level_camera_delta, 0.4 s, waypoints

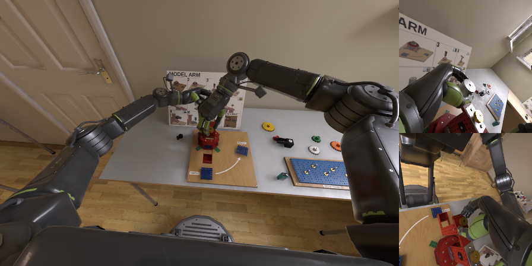R 42 376 330, -3 100 -2, -79 -4 -62, 30, tips 16 24 124, 24 69 126, 6 70 125, -10 40 66, -22 39 59. L 54 375 491, 88 24 -41, -42 0 -91, 32, tips 15 -23 124, 23 -70 125, 6 -70 126, -10 -43 56, -22 -42 51. Base. Head 5 50. Camera 1395, 0 77 63, 100 0 0

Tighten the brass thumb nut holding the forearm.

R500502500504395501501t500500500m500500500r500500500l500501500 L500500500500500500485t501480495i499509498m500508498r500500500l501501501 B500500500 E499500
